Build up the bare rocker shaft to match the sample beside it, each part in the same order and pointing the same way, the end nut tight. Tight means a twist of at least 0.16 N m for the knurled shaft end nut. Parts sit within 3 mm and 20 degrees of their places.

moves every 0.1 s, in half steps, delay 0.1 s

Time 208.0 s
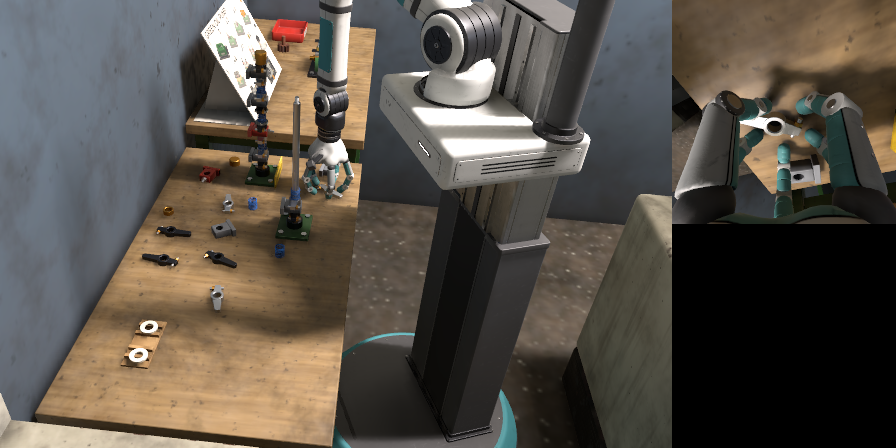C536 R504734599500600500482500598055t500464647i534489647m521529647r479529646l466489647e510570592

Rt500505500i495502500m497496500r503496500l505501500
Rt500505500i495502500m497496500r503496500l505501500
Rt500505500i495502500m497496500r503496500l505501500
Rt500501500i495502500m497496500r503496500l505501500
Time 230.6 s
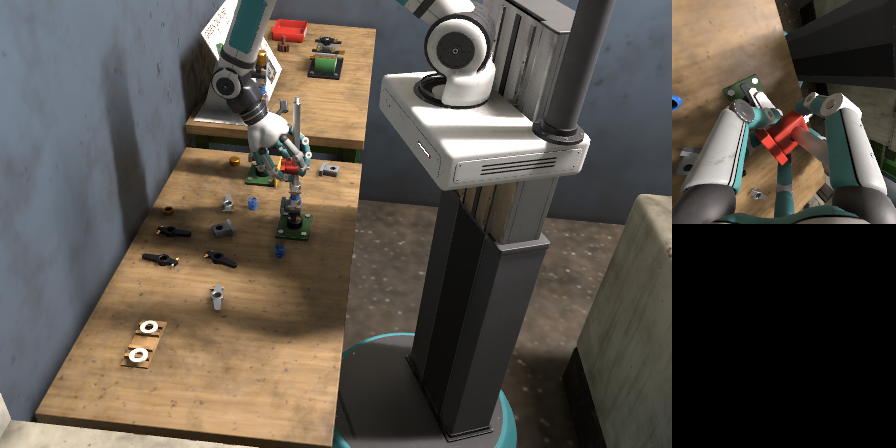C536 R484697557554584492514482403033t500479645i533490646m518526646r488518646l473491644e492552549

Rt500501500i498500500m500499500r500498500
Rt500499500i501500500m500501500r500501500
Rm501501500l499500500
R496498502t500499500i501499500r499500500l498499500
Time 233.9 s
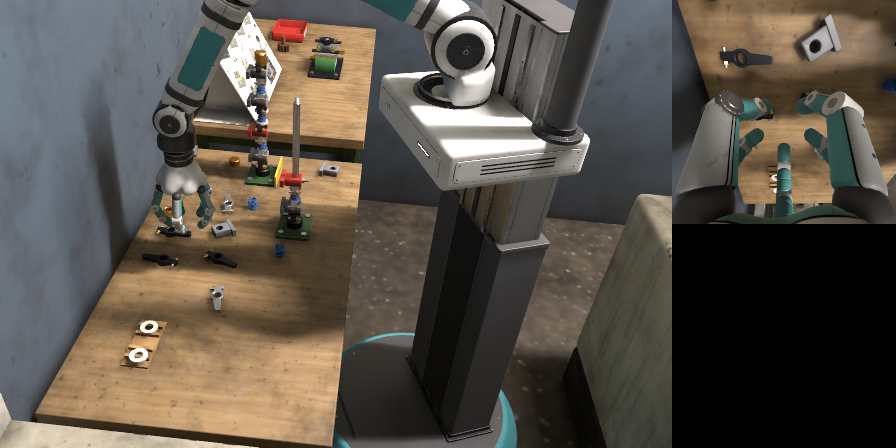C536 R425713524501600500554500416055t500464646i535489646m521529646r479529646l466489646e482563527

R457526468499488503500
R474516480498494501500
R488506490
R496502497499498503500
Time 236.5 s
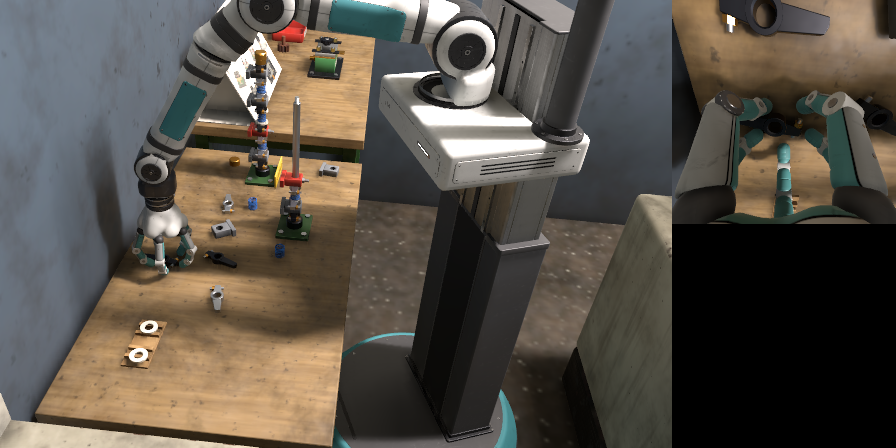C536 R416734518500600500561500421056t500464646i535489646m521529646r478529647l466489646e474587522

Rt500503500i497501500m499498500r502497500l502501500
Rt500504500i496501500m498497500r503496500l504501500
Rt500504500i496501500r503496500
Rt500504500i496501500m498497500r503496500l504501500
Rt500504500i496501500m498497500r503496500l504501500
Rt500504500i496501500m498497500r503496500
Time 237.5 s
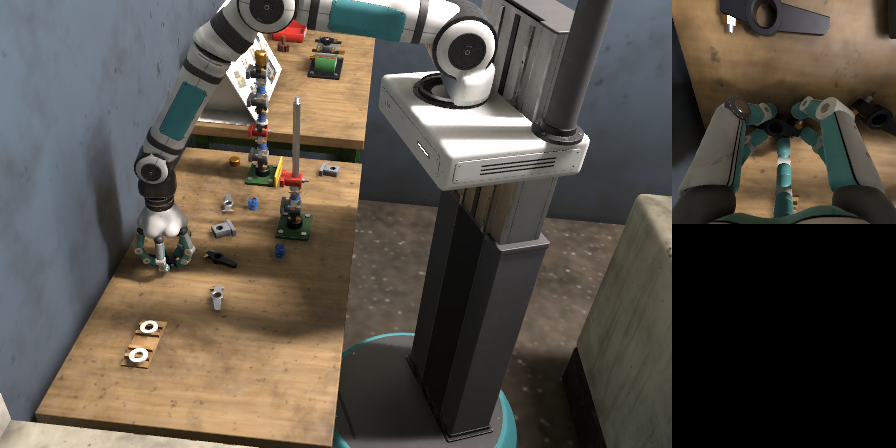C536 R416734518500600500561500421039t500472647i526491646m518524646r485520647l473491647e474587522

Ri496501500r503496500
Ri496502500r503496500
Ri496502500r504496500
Ri495502500r504496499
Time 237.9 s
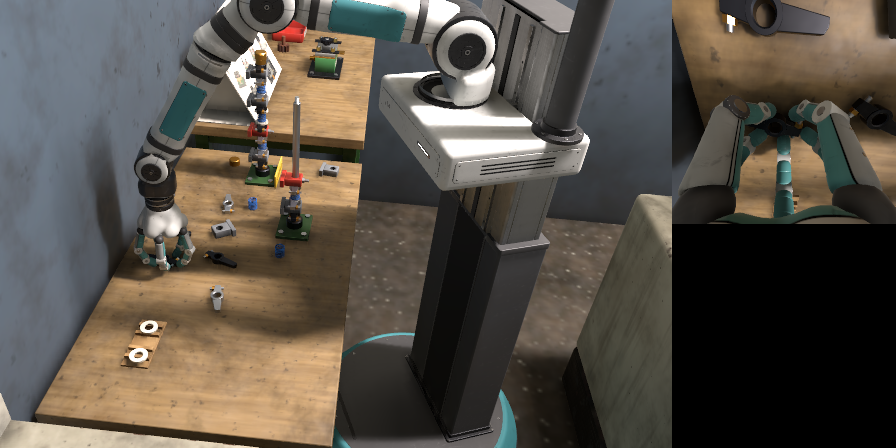C536 R416734518500600500561500421036t500471647i522493647m518524646r488516647l471491646e474587522

Ri495501500r504495499
Ri495501500r500499500
Ri495502500
Ri495502499
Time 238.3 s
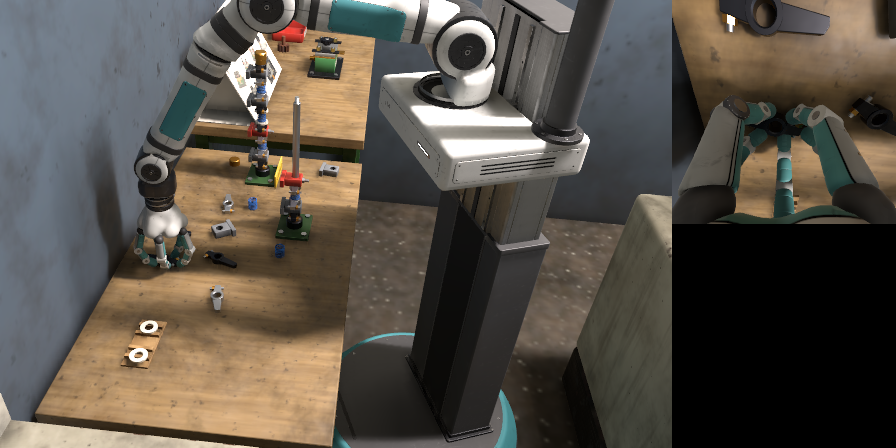C536 R416734518500600500561500421034t500471647i517494647m518524646r491513647l471491646e474587522

Ri494502499
Rt500503499i496502497m498497499r504495497l503501499
Rt500507498i491503495m495492497r507491495l508503497
Rt500510496i487505491m492489494r510487491l513504494
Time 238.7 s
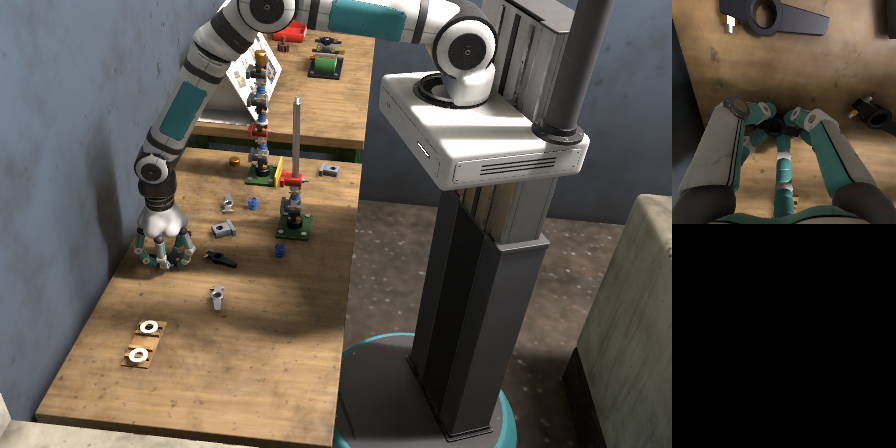C536 R416734518500600500561500421034t500471646i514495647m517524646r490513647l472491646e474587522

Rl512504495
R501490502t500507497i489504493m494492496r508489493l510503496
R499478503i490504494m495493496r508490493l509502496
R505458502t500506497i491504495m495494497r508491494l509502497
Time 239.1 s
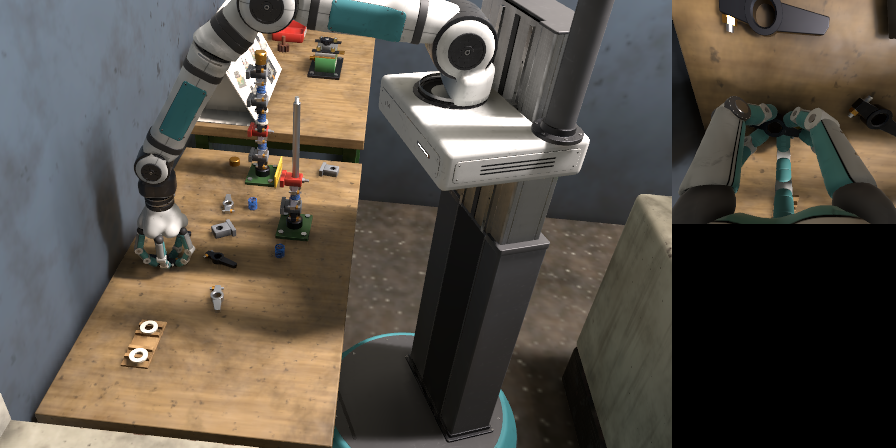C536 R416734518500600500561500421030t500473646i513495646m516522645r491512647l473492646e474587522

R516436496500502500500l508502497
R530412494500510500500i492504495m495495497r507492494
R546396494500518500500t500506498m495495498
R559390497500526500500
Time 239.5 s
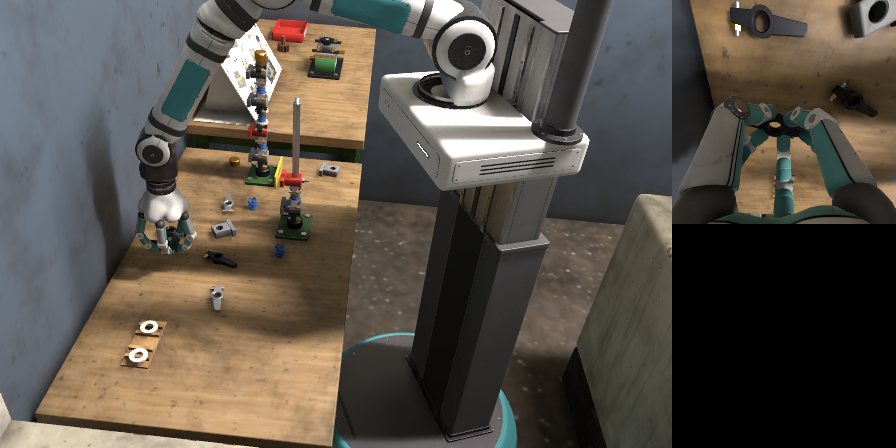C536 R419721518500600500558500419030t500473646i513495646m516522645r491512647l473491646e477574522

R563392495500534500500m496495498r507492495l507501497
R563394497499538498500
R566394502499540498500
R570396505501540497500
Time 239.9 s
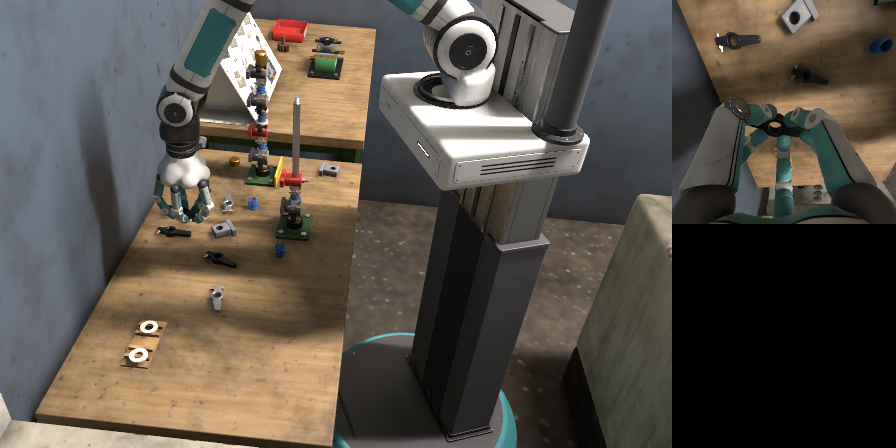C536 R432698516499600500538500407030t500473646i513495646m516522646r491512647l473491646e490550522

R572398508501538497500
R574400514499538498500
R577404519499538498500
R579406527499540498500
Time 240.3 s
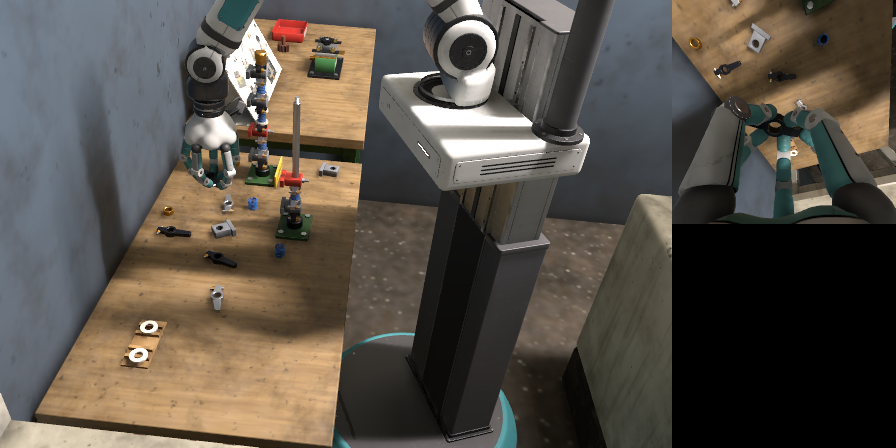C536 R447676518499600500509500400030t500473646i513495646m516522646r491512647l473491646e509531523

R581408535501540497500
R583412543501538497500
R581416549499538498500
R577426559499540498500
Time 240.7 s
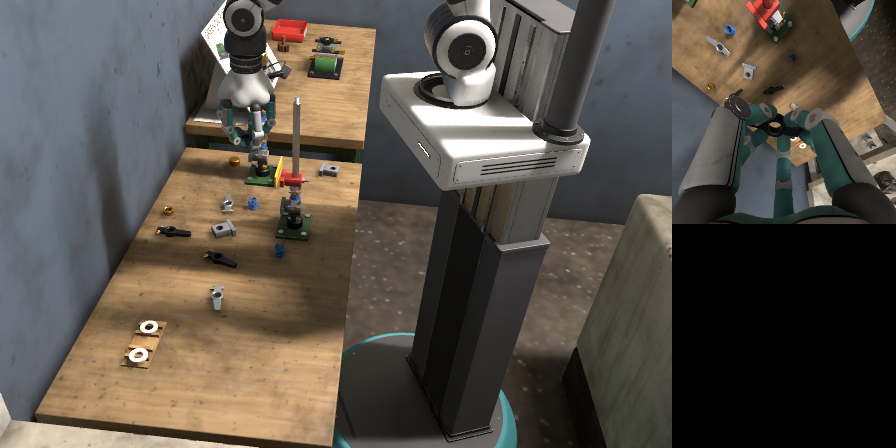C536 R465656525499600500480500402030t500473646i513495646m516522646r491512647l473491646e534519527

R576440574501540497500
R566458585501536497500i493503496
R551478591502534499500
R532496580502528499500
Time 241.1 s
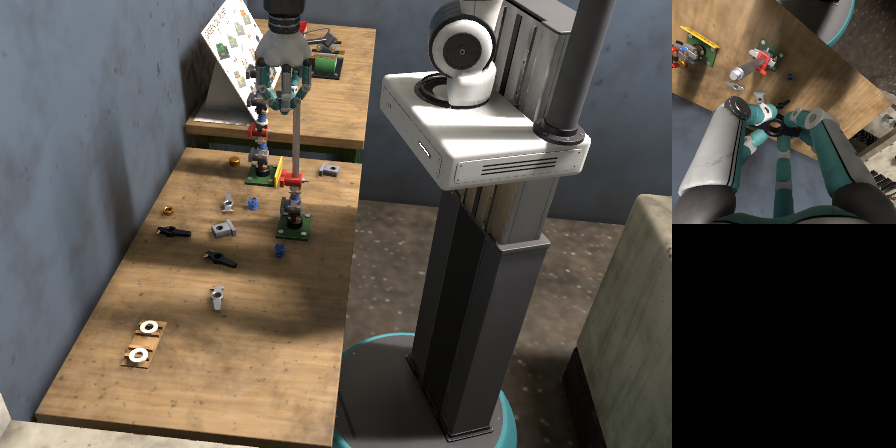C536 R481643540499600499453499412030t500473646i513495646m516522646r491512647l473491646e557515528

R516508562501520497500
R503510541501512497500
R497508521502506499500
R500504509
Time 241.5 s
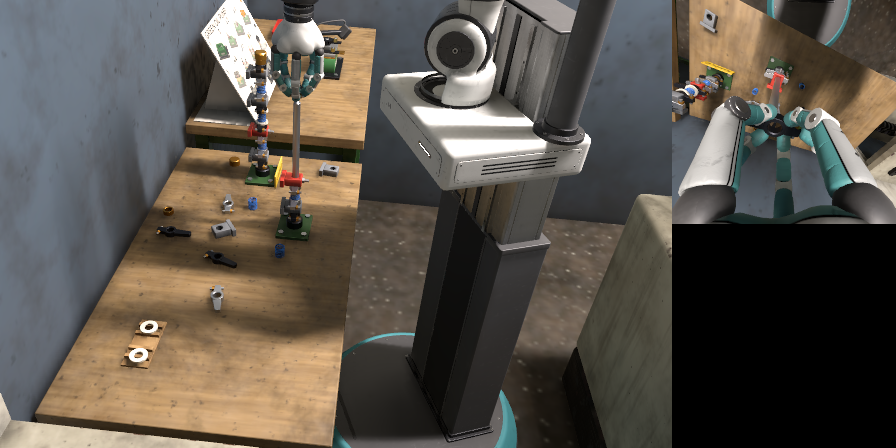C536 R485644553500600499440499420030t500473646i513495646m516522646r491512647l473491646e558515529

R502500504502502499500
R501498502
hold
hold
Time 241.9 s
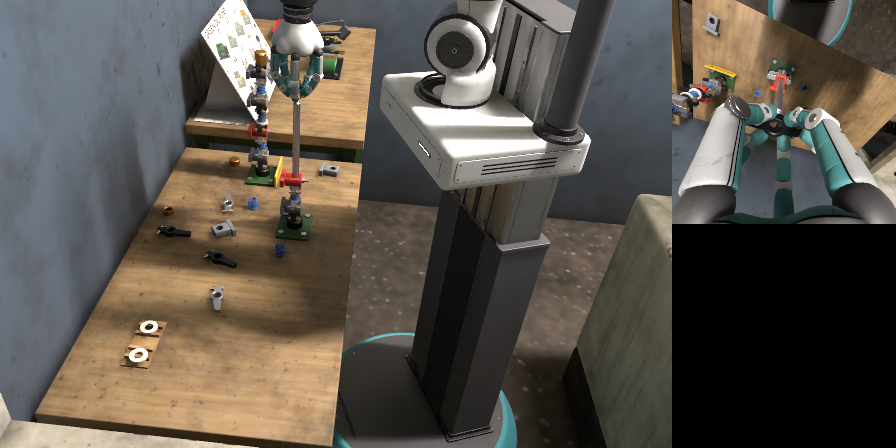C536 R485644554500600500439500421030t500473646i513495646m516522646r491512647l473491646e557515529

hold
hold
R500500500
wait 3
R503500501500486500500i495503497l507500497
R504502503500474500500t500505498m496496498r506492495l507500498
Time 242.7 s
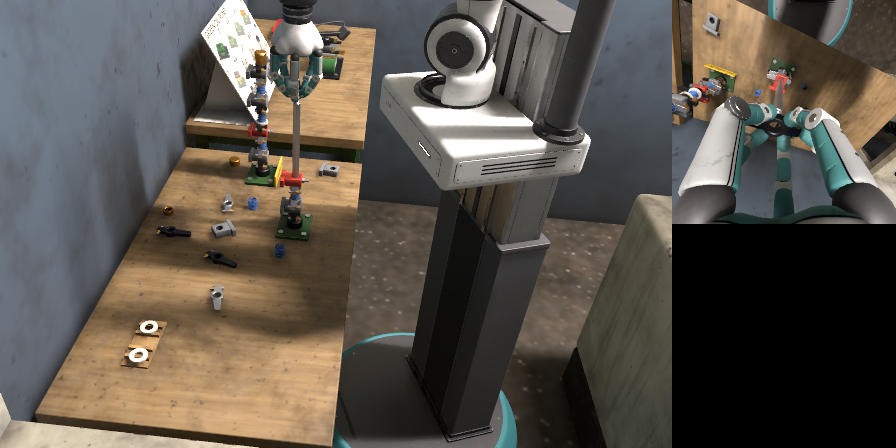C536 R485645554500600500440500420030t500473646i513495646m516522646r491512647l473491646e557515529

R504506503500480500500i496503498r506493495l506500498
R503512501i495503497
R503516501
R503518501m497497498
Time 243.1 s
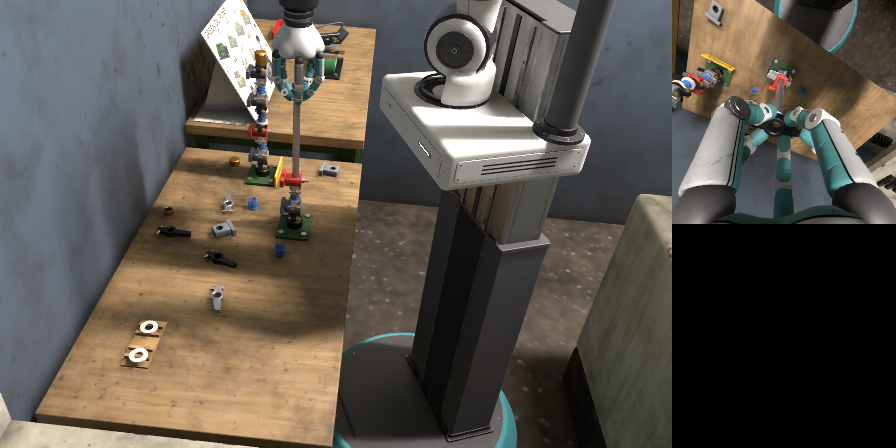C536 R485647554500600500449500414030t500472646i514495646m516522646r491512647l473491646e556515529

R503518501t500504498
R501518502
R501524502
R501532502503500501500
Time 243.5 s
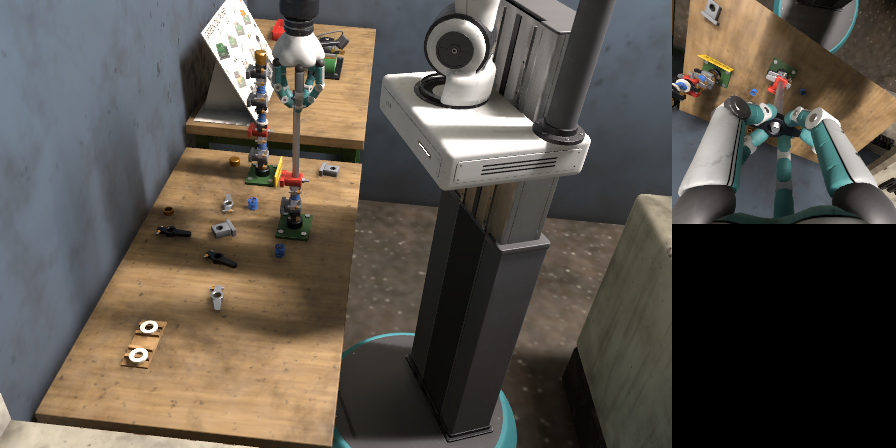C536 R486651554500600500449500414031t500472646i514495646m517523646r491512647l473491646e552515531

R500536500514500502500
R501538497528500502500
R503536496533500503500m496496498l504500498
R503534496533500503500
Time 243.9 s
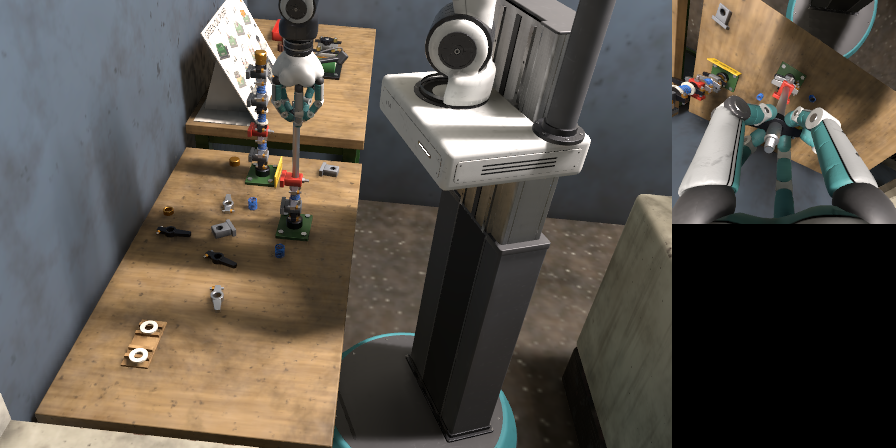C536 R486659554500599514449512415031t500473646i514496646m517523646r491512647l474491646e546516532

R503536496530500502500i496502498r504493496
R501540497530500502500
R502542499532500502500m498496499r505495497
R502542499533500503500
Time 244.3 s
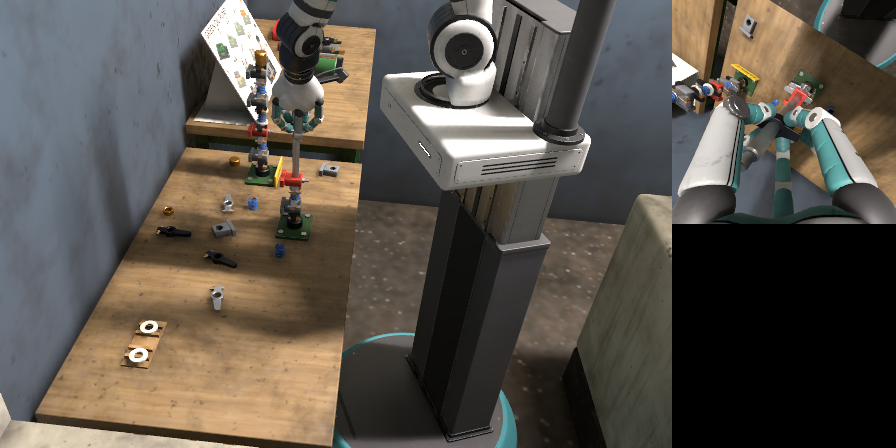C536 R486667554498593536449530419031t500472646i514495646m516523645r490511646l473490646e537518529

R502544499524500503500
R503550501
R502560504503500501500
R502572504
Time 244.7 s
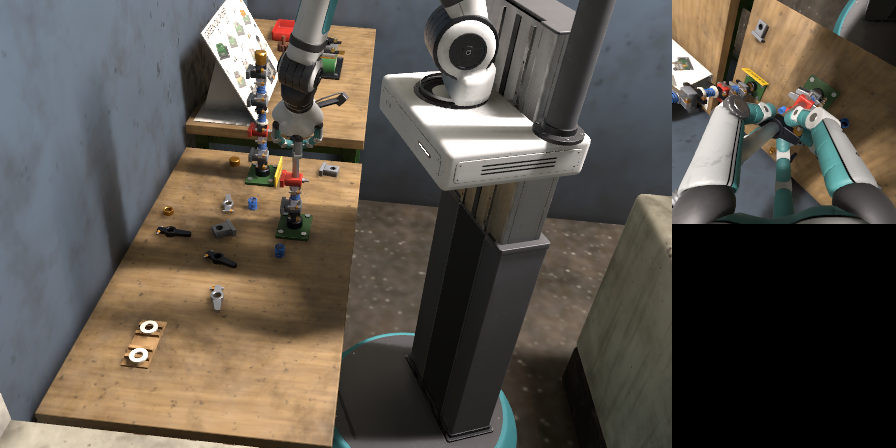C536 R486677554496587549449540424028t500471646i514495646m514519644r491511646l473490646e521524525

R503572501
R503564501i494501498r505495497l505502499
R503546501
R503532501i495501498r504496497l504502499
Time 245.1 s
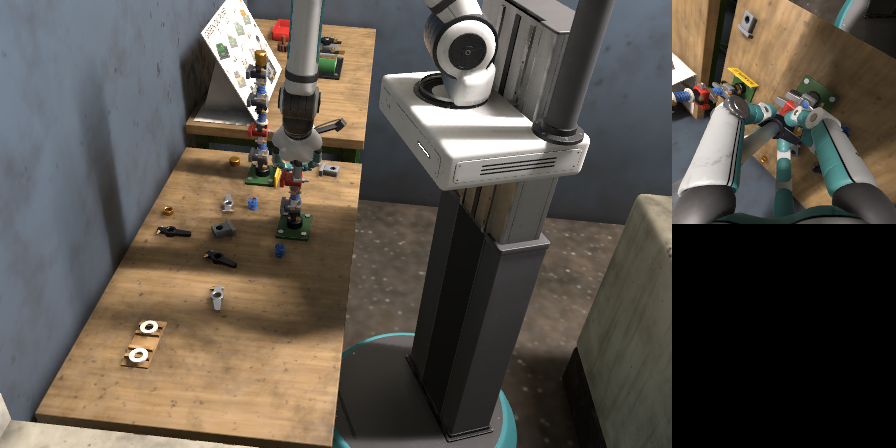C536 R486692554496587549449541424028t500472646i514495647m514519644r491512646l473491646e504535524

R503516501t500502499i498501499r502498499l502500499
R501502502t500499500i500500499r500499500l500499500
Ri501500500m500501500r499500500l500499500
R500500500t500499500m501501500r499500500l499499500
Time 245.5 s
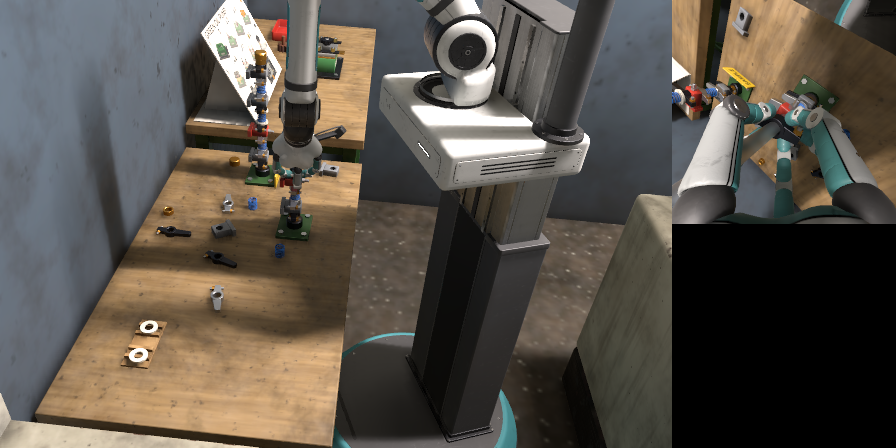C536 R486695554496587549449540424030t500471646i515495647m514519644r491513647l472490646e500539524

Rt500499500i501499500m501502500r499501499l499499499
Rt500498500i502499499m502502500r499501499l498499499
Rt500495500i506498499m504505500r496505499l494498500
Rt500491500i513496500m507510501r493511500l490498501
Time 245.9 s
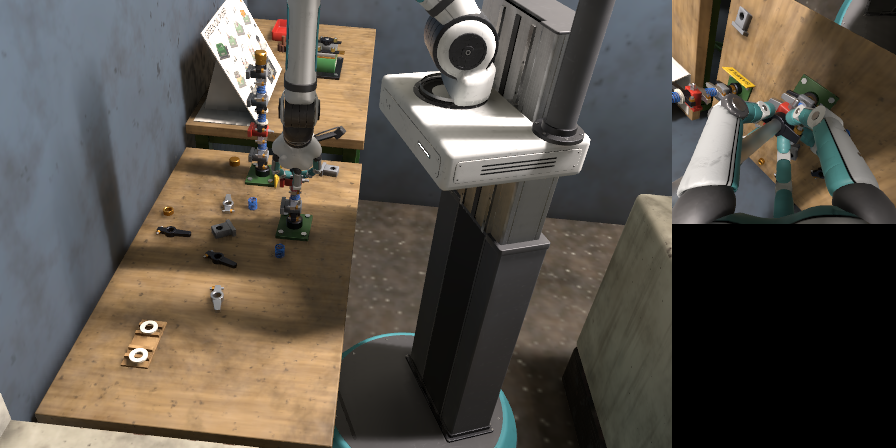C536 R485695554496587549449540424034t500469646i517494646m516521645r489514646l471489646e500539524

Rt500493500i515495501m507511502r491513501l492498501
R503498501t500497500i513496501m507510502r492512501l496499501
R503490496t500501500m503504501l499500500
R504480491t500502500m500499500l501501500
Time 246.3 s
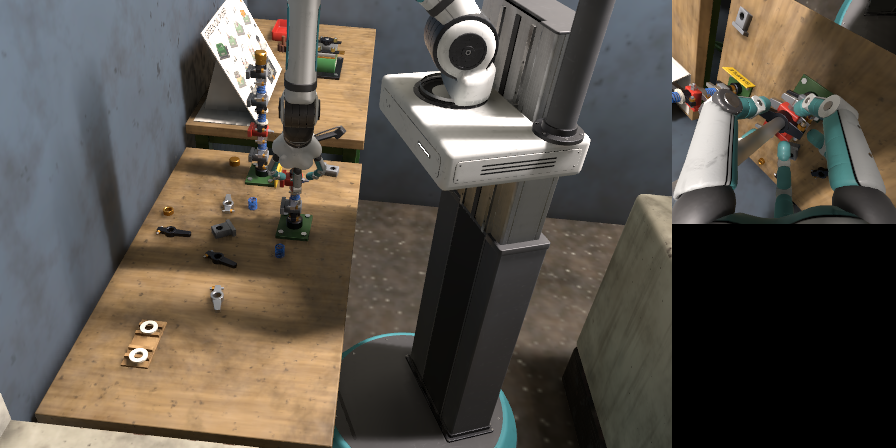C536 R486695554496587549449540424059t500461646i532490647m524533646r480527647l462487647e500539524

R504468482m498497500l502501500
R500458473m497497500l503501500
R483458453497500499500m498498500
R464464433494498496500t500501500m499499500
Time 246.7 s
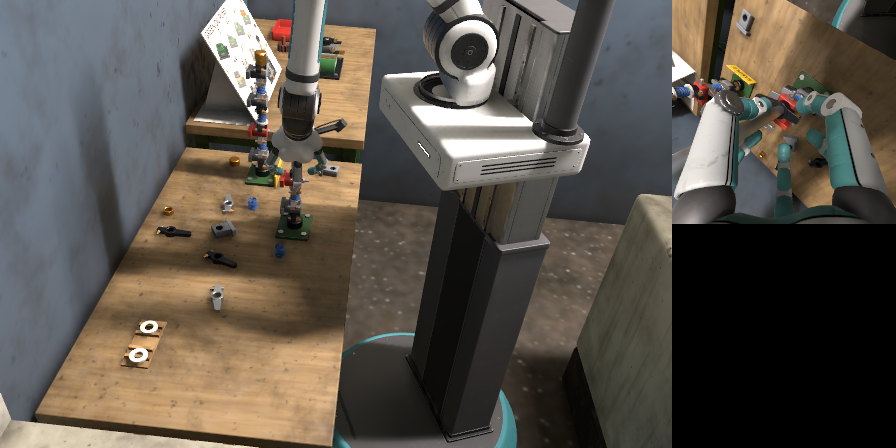C536 R485687548496587549449540424058t500463646i534489647m522531647r479530647l465488647e506534521

R448478419487492496500m499499500
R437494411481490494500r500499500
R431508409478488493500
R430516410476486492500
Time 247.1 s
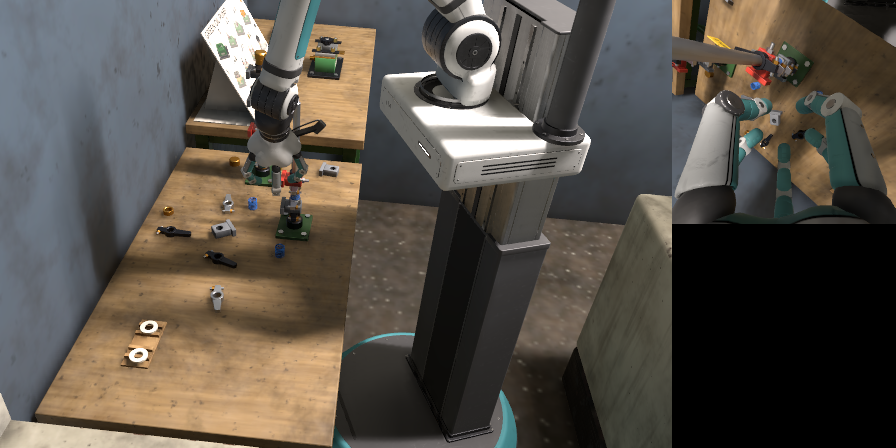C536 R473684529497592540455534418056t500464646i534489647m521530646r479529647l465489647e511531515

R430522415477486494500
R430526419475486495500
R429530422475486495500
R427534423476486497500
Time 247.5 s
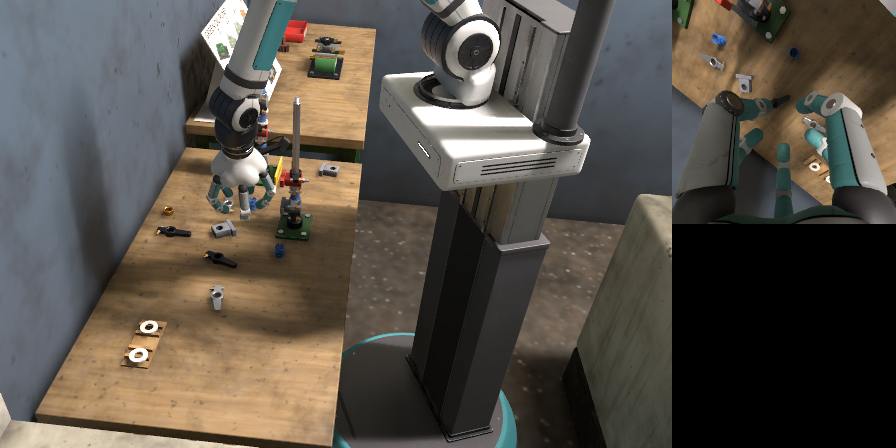C536 R458689510498597523465521409055t500464646i534489647m521529646r479529647l465489647e505537510

R429538422476486497500
R429540422476486497500
R429544422479486497500
R431550421482486500500
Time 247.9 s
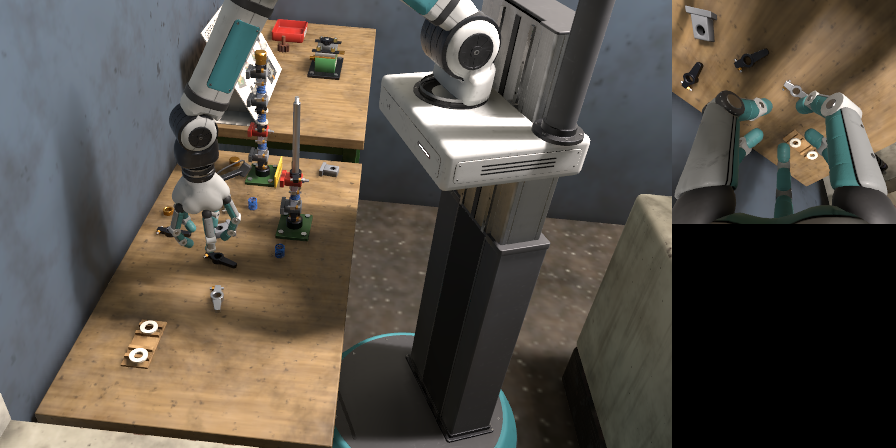C536 R442697491500600507476506403055t500464646i534489647m521529646r479529647l465489647e495547506

R429554422489486501500
R429554426496486500500
R438554431498488501500
R449550439499490503500
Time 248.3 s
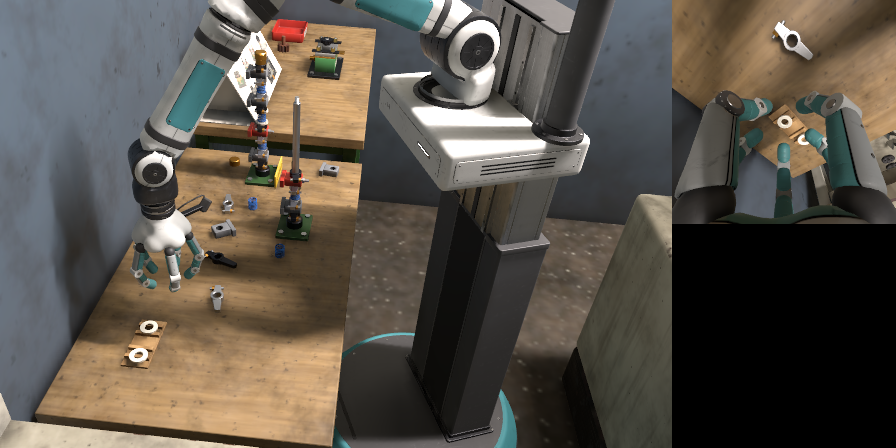C536 R426709474501600501486501401055t500464646i534489647m521529646r479529647l465489647e487565499

R462538456499492503500
R476524474498494501500
R487512488
R495506496
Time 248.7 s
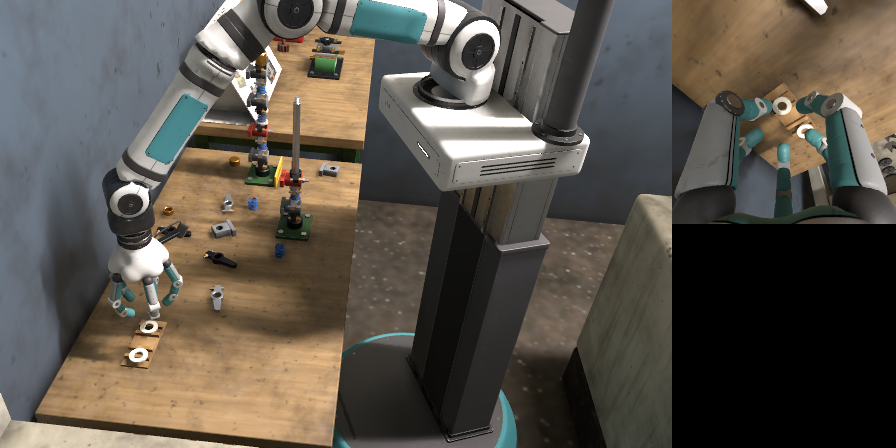C536 R419716464500600500491500400055t500464646i534489647m521529646r479529647l465489647e483579493

hold
hold
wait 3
R502496504
R503496505
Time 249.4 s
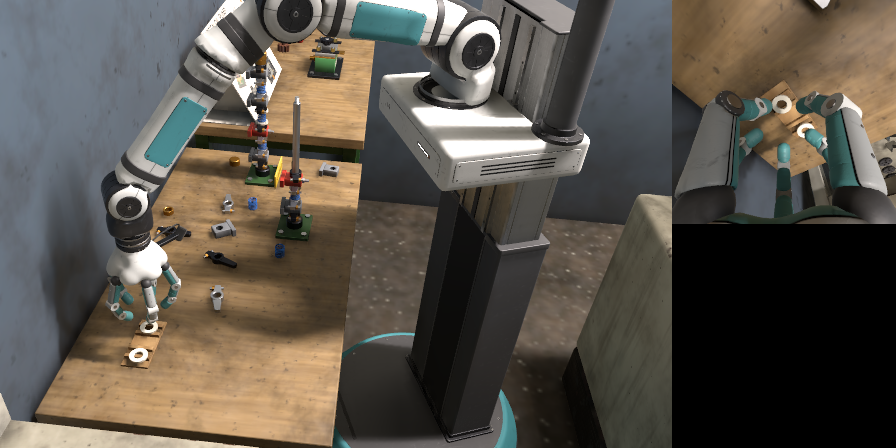C536 R418717464500600500491500400055t500464646i534489647m521529646r479529647l465489647e483580493

hold
hold
R501502502
R502520504
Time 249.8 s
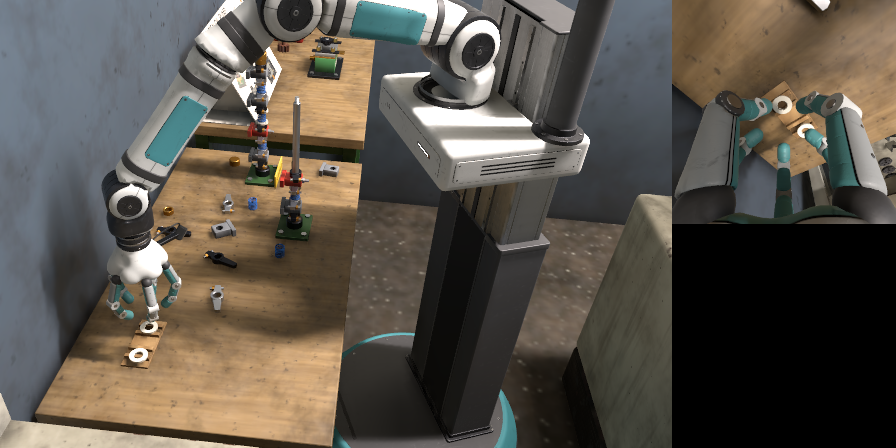C536 R418717464500600500491500400055t500464646i534489647m521529646r479529647l465489647e483580493

R502540504
R502548504
R499548503
R499542503
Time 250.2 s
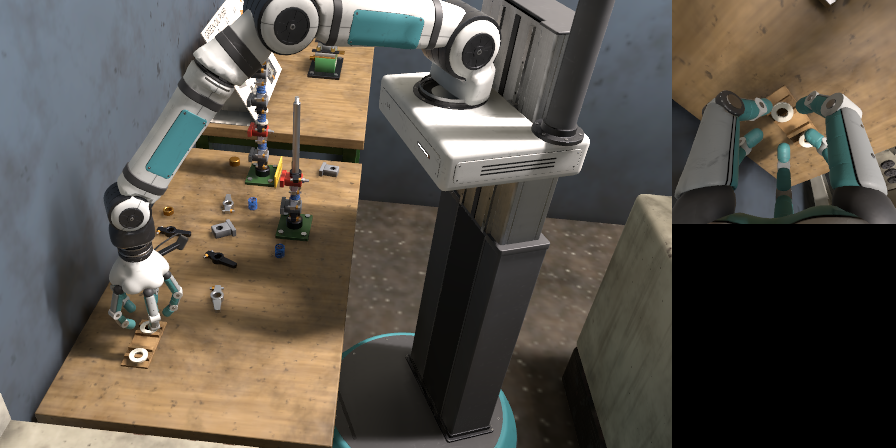C536 R419724464500600500491500400055t500464646i534489647m521529646r479529647l465489647e481586492

R501534502
R503522501
R503512501
hold
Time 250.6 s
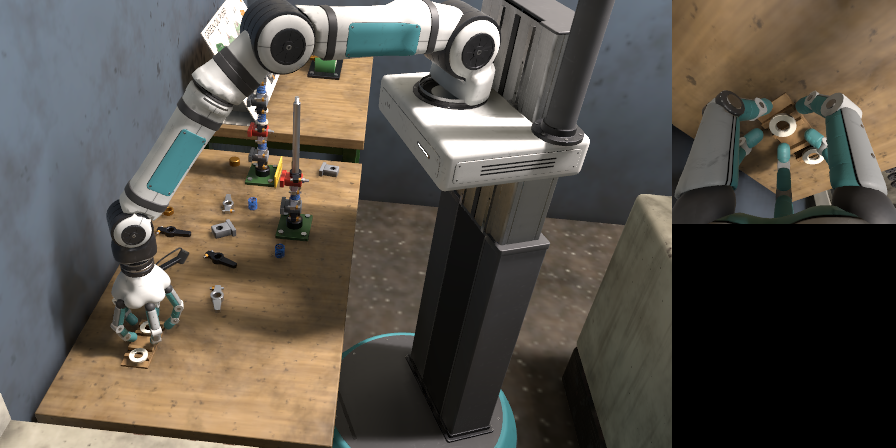C536 R418732464500600500491500400055t500464646i534489647m521529646r479529647l465489647e480593492

hold
hold
Rt500503500i496501500m498497500r503497500l503501500
Rt500505500i494502500m498496500r504496500l505502500
Rm498496500r504496500
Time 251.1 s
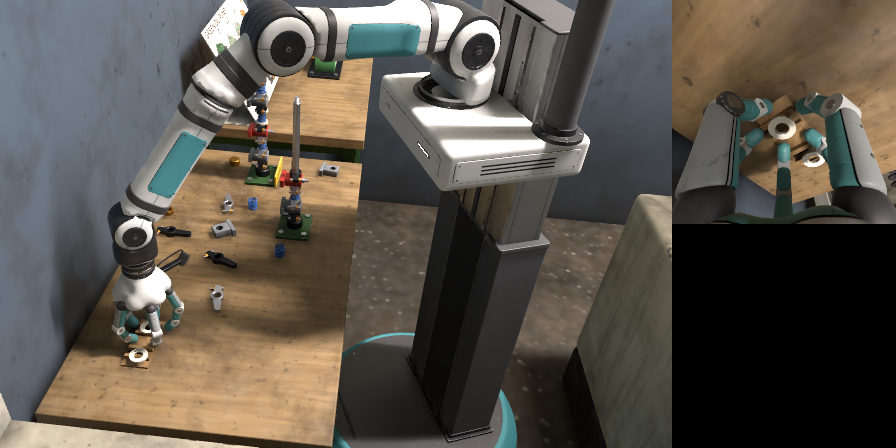C536 R418733464500600500491500400052t500466646i533489647m520528646r480527647l467489647e480594492

Rt500505500i494502500m497496500r503495500l502501500
Rt500504500i498500499m497496500r503495500l500500499
Rt500504500i499500499m497496500r503495500
Rt500504500m497496500r504495500
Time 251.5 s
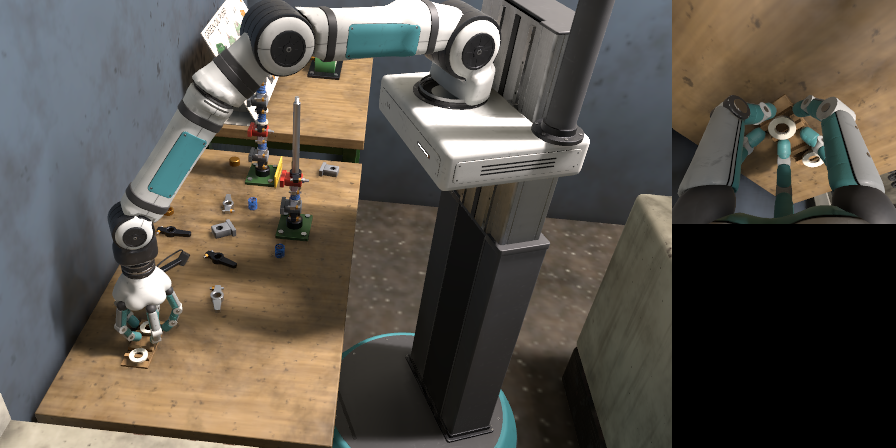C536 R418733464500600500491500400040t500472646i529491647m517523647r484522647l468490647e480594492

Rt500504500m497496500r504495499
Rt500504500m497496500r504495499l500499500
Rm497496500r500499499
Rt500499500m498498500
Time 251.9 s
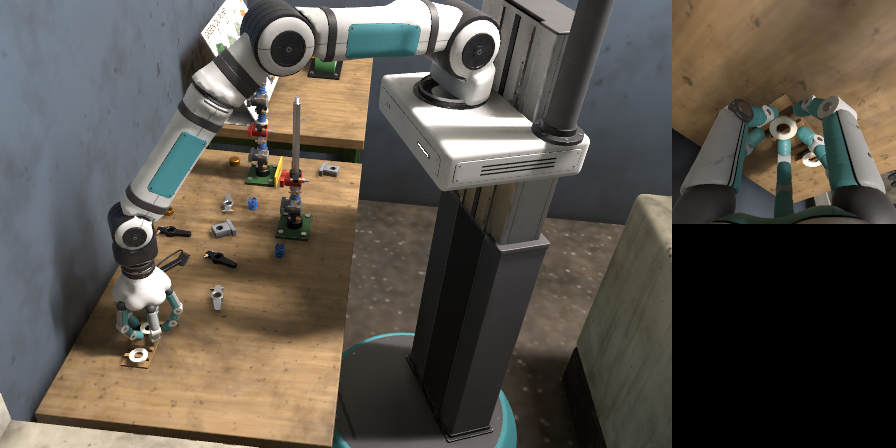C536 R418733464500600500491500400031t500476647i530490647m514519647r487519647l468489646e480594492

Rt500503498i494502498m497496498r504494497l504501499
Rt500507497i490503496m495493495r507490495l509503497
Rt500510496i487504495m493490494r509488494l512504496
Rt500509496m494490494
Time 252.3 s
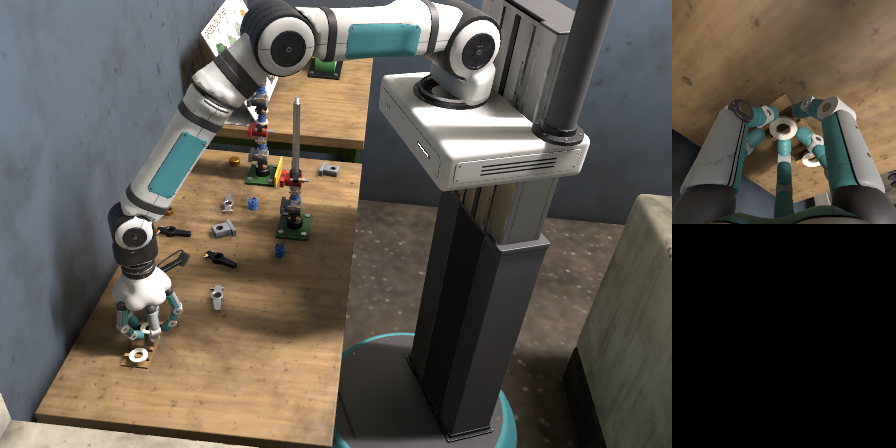C536 R418733464500600500491500400029t500476646i528491646m513518646r487518646l469490646e480594492

Ri489502496r507489494
Ri493498498l509502497
R504494504t500508496i499496500m494494496l504500499
R504482504r506491494l503499499
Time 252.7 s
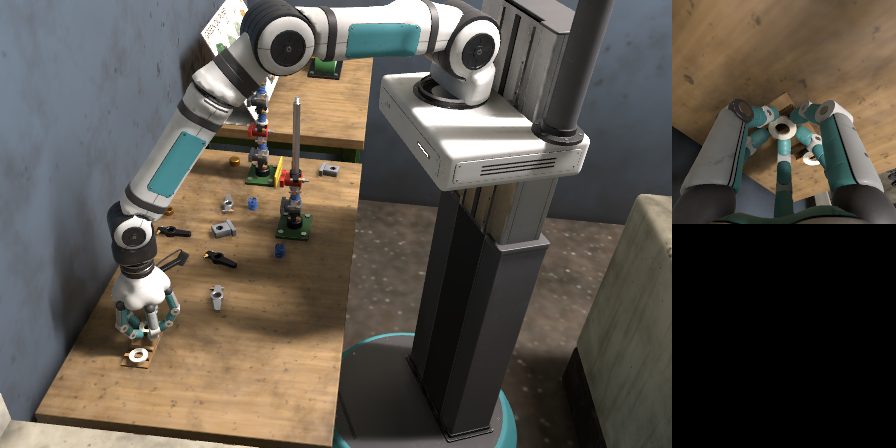C536 R418733464500600500491500400027t500476646i522495644m513516645r488517646l473492645e480593492

R505462509i500495501m495495497r506492495
R504440516l504501498
R506422533500498500500i501500500m496496497r505493496l502501499
R510408555t500508497i496503498m496496498
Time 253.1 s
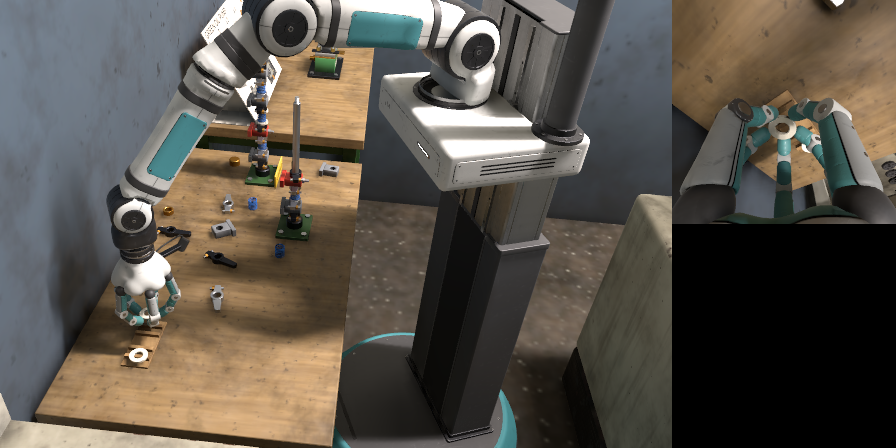C536 R419723467500600500491500400027t500475647i523490645m512517645r488517646l476492643e481586493

R513400570500496500500r504493497
R516400575500496500500i497502499m496496498
R521404577502496499500i498501499
R525408579501494497500
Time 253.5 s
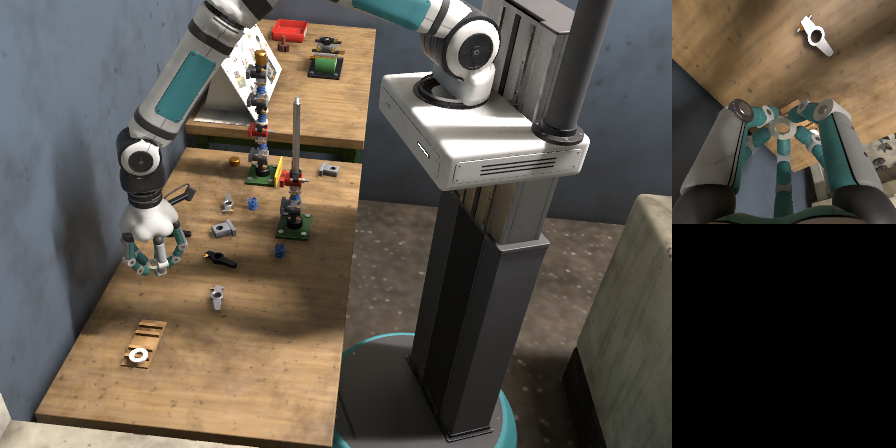C536 R422702481499600500494500400028t500476647i522492644m512517646r487517647l476492643e485565502

R528412582499494498500
R532414585500496500500
R534416584502496499500i498499499
R535418583502494499500
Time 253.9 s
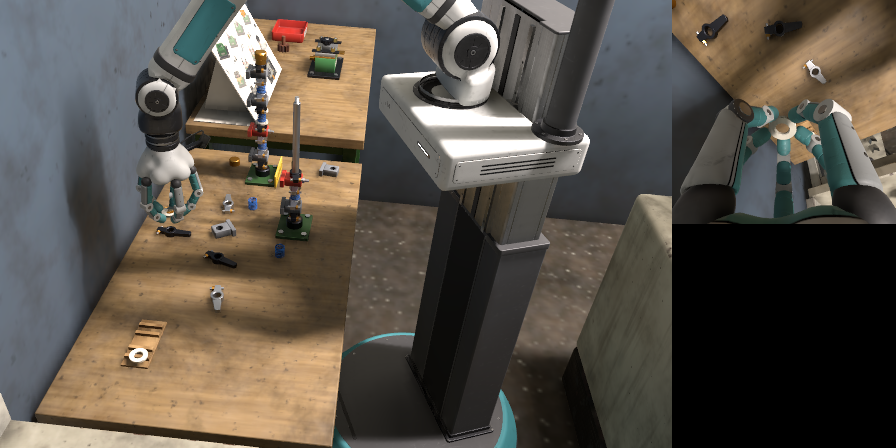C536 R428683499499600499498499400028t500476647i522492644m512517646r487517647l476492643e494547512

R541420585501494497500
R543422586501496497500
R550426585502496499500
R555430582502494499500
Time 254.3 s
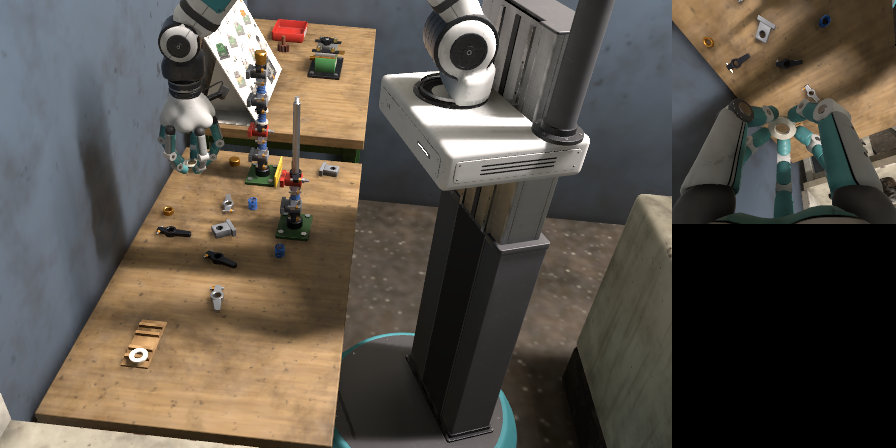C536 R437666517500600500502500400028t500476647i522491644m512517646r487517647l476492643e507533522

R561436581500494500500m497497498l501499499
R567442583500494500500
R570448585
R575452585501496497500
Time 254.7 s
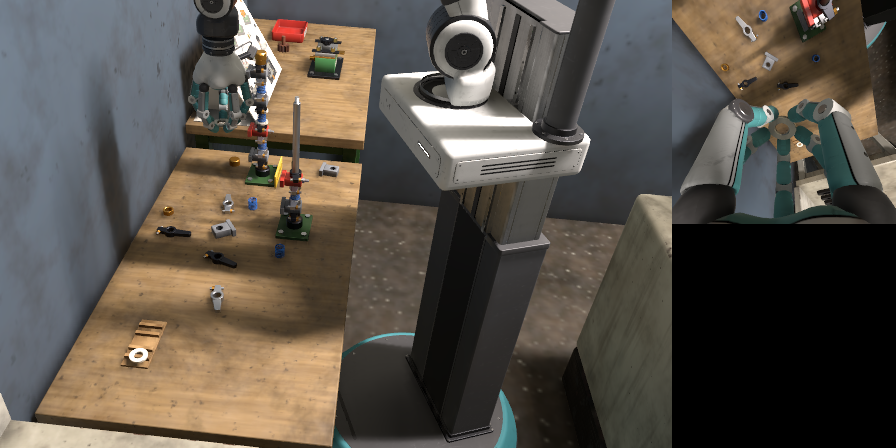C536 R450653535499600499506499400028t500476647i522491644m512517646r487517647l476491643e524522529

R582458582501494497500
R592466575502494499500
R595478564502494499500t499508496i499499500m498497499l502501500
R593490551
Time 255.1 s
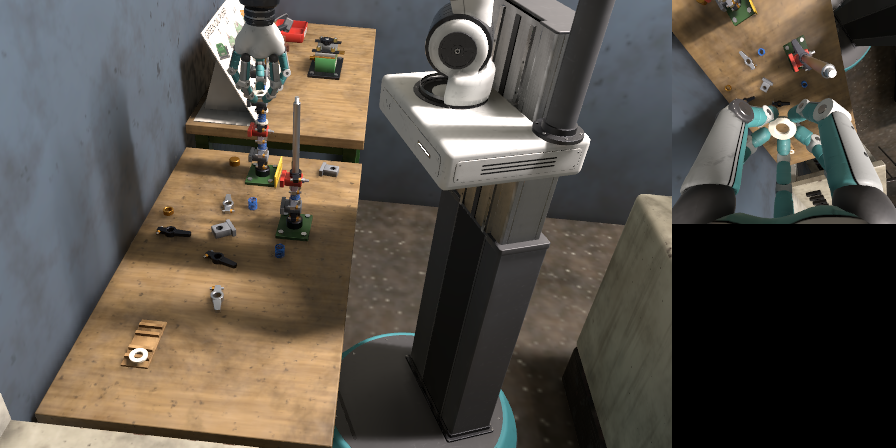C536 R469645552499600499510499400028t500476647i521491644m512517646r487517647l476491643e542517532

R578504534501496497500
R556512517
R533514503
R517510498502500499500
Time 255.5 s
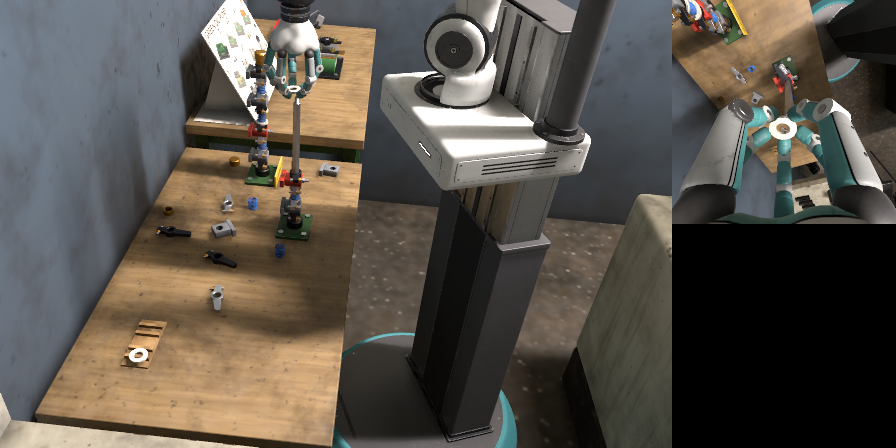C536 R484646558500600499512499401028t500476646i522491645m513517646r488517647l477492643e554515530

R506504499
hold
hold
hold
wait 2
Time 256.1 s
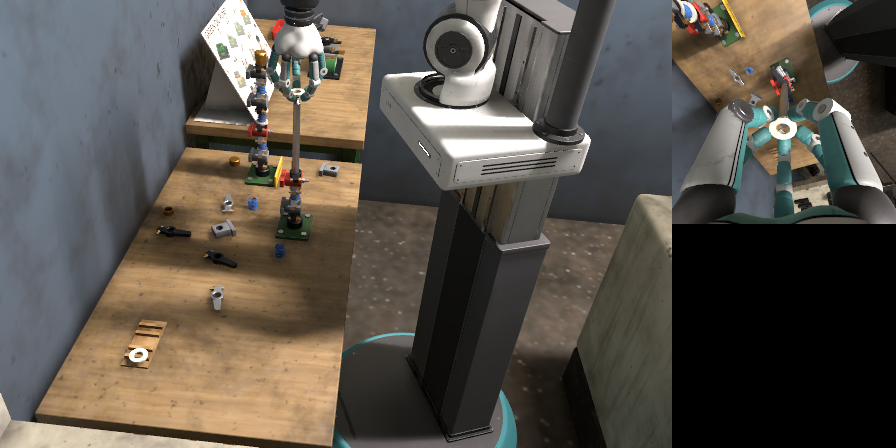C536 R485647557500600500512500401028t500476646i522491645m513517646r488517647l477492643e555515530

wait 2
R500502500
hold
R500500500
Ri498500499m497497498r504492496l502499499
hold
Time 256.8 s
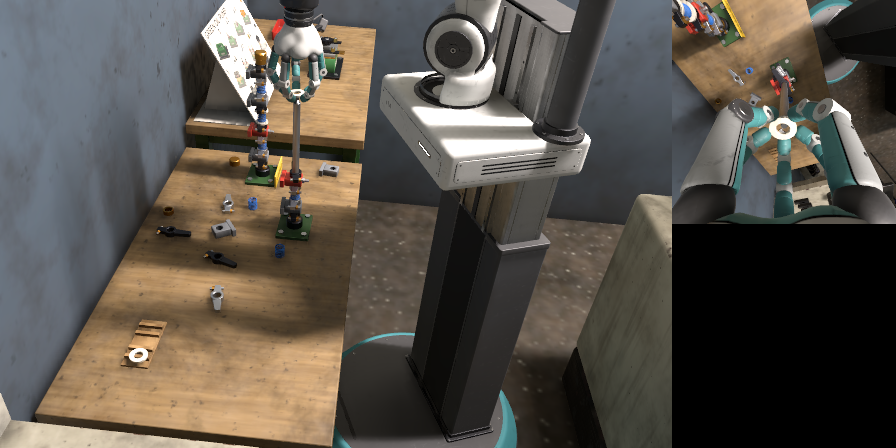C536 R485647557500600500512500401028t500476646i522491645m513517646r488517647l477492643e554515530

Rt499509495i497501498m496496497r505491495l503500498
R500500500t499510495i496501498m495495497r505490495l504500498
R500504500t499510495
R500508500t499509496r506489494
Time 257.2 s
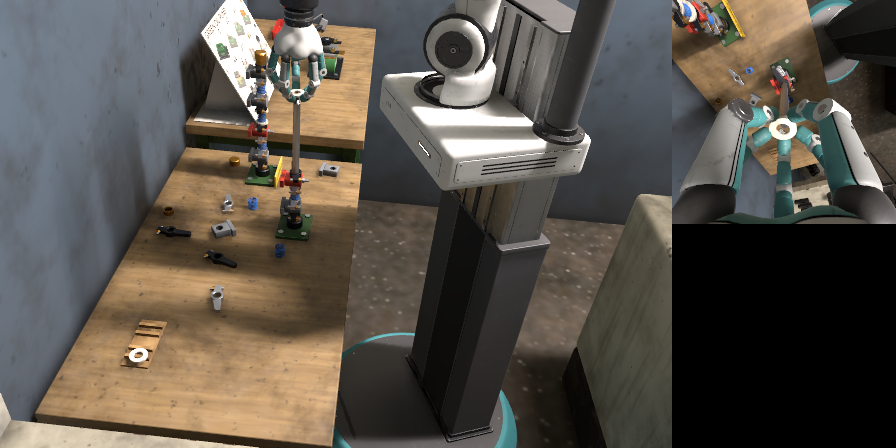C536 R485647557500600500512500401028t500476646i521491644m512517646r487517647l477492642e554515530

R500510500t499509496
hold
R501502502
hold
